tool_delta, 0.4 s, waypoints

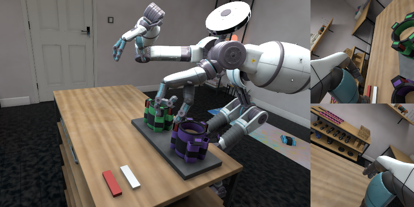R -110 204 1059, 0 100 0, -94 0 -33, 119, tips 21 -13 152, 30 130 154, 6 130 155. L 68 276 575, -23 90 -37, 94 10 -33, 25, tips 21 -27 153, 22 -90 154, 9 -54 92. Camera 463, 4 39 92, 100 -10 0

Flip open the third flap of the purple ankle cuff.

R500500500500500500500 L564576459520490550499t500500500i499500500m500500500
